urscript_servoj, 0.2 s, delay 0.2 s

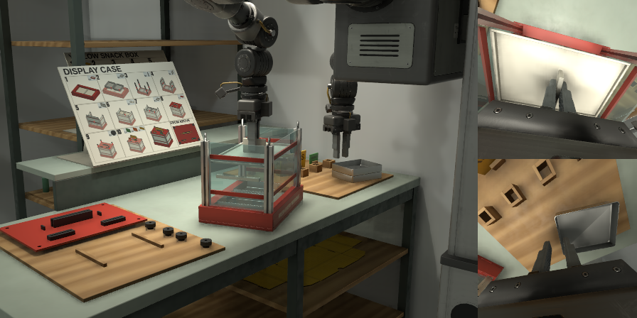R joints 83 58 -119 98 -55 -8 -31, 439 -450 92, 0 0 -100, -35 -94 0, 25. L joints 93 -11 -116 81 -64 7 20, 478 -52 177, 0 0 -100, 30 -95 0, 8. Torso joints 910. Base. Camera -358 1064 454, 61 -76 -22, -78 -62 0
servoj([1.4469, 1.0165, -2.0831, 1.7118, -0.9641, -0.1454, -0.5457]) # right
rq_move(198) # right
servoj([1.6163, -0.1898, -2.0198, 1.4135, -1.1211, 0.1141, 0.3533]) # left
rq_move(237) # left
set_torso([0.910])
set_base([0.000, 0.000, 0.0000])

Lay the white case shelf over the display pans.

servoj([1.4469, 1.0166, -2.0831, 1.7128, -0.9644, -0.1460, -0.5449]) # right
servoj([1.5645, -0.2064, -2.0512, 1.3617, -1.0954, 0.0895, 0.3253]) # left
rq_move(255) # left
set_base([0.000, 0.000, 0.0002])
